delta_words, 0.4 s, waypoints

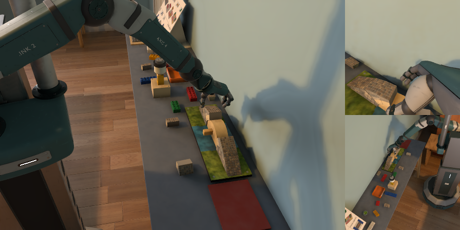R 156 621 856, -5 96 26, 98 0 19, 67, tips 16 6 125, 21 88 126, 4 88 125. Base. Camera 1565, 0 62 78, 100 -1 0

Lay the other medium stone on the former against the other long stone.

R left 71 down 9 near 120 tipnear 6 ccw 1 tipright 1 close 1t500500500i500500500m500500500 B500500500
